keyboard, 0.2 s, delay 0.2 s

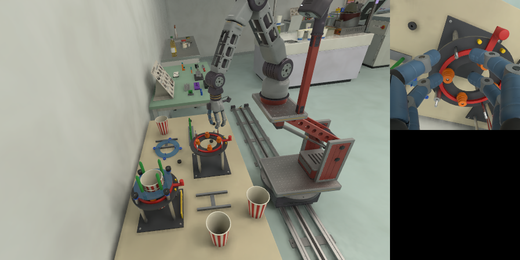R 60 591 915, -1 100 -1, 43 -1 -90, 36, tips 18 -26 146, 18 26 146, -18 26 146, -18 -26 146. Base. Camera 830, -6 56 82, 99 11 0

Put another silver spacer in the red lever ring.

> d7 f43 w34
